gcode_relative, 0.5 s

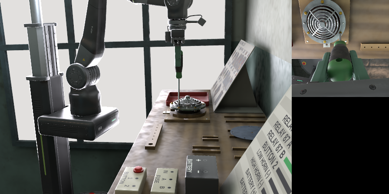R 546 -108 222, -1 0 -100, 31 -95 0, 31. Base. Camera 893 -1253 378, -38 90 -23, 92 38 -4

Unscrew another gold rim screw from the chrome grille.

G91 G1 X-2.2 Y-1.3 Z0.6 A0.3 B0.1 C-6.1 S21.4
